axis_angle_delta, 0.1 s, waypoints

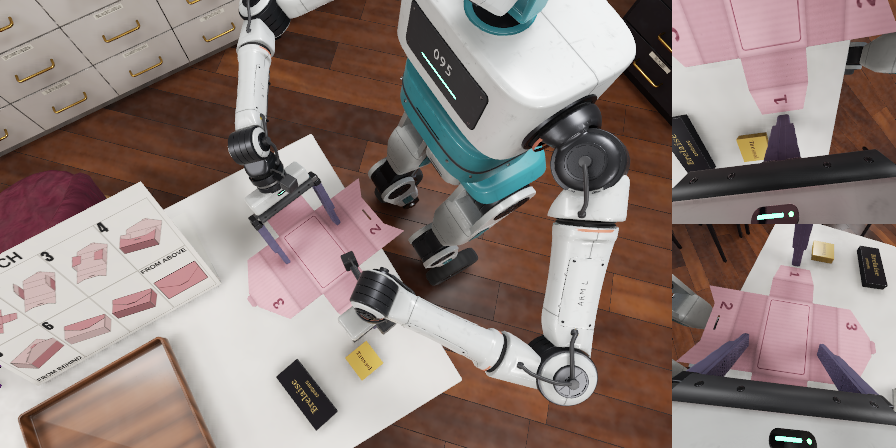R 436 44 858, -10 57 -81, 98 18 0, 128. L 402 267 853, -1 9 -100, -99 -16 -1, 0. Base. Camera 482 313 1793, -11 -27 -95, -88 48 -3

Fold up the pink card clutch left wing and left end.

right position: 0.0 0.0 -0.6; rotation: -0.77 0.44 0.46 0.5; gripper: 12.8
left position: 0.2 -1.2 -0.4; rotation: -0.95 0.22 -0.23 0.5; gripper: 0.1
base: 0.0 0.0 0.0
